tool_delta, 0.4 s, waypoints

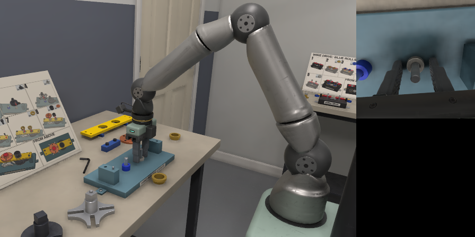R -88 466 930, 0 100 0, 43 0 90, 40. Camera 1360, 3 33 94, 100 -8 0

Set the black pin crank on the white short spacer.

R500500487
